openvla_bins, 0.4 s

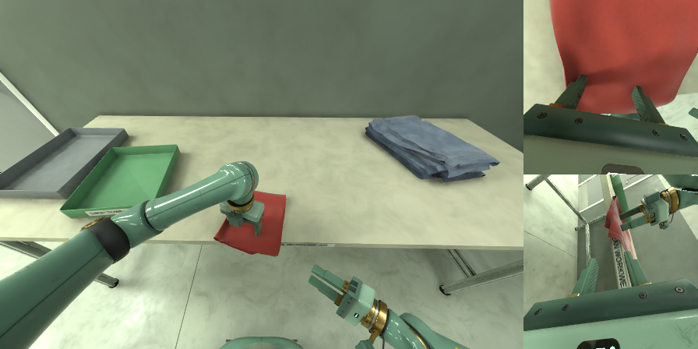R 141 267 459, -79 -34 51, 0 -83 -56, 44. L -52 157 533, 0 70 71, 92 27 -27, 75. Base. Head 0 46. Camera 1307, 0 -70 -72

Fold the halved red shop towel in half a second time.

128 128 128 128 128 128 102 127 122 134 127 126 126 174 128 128 128 128 128
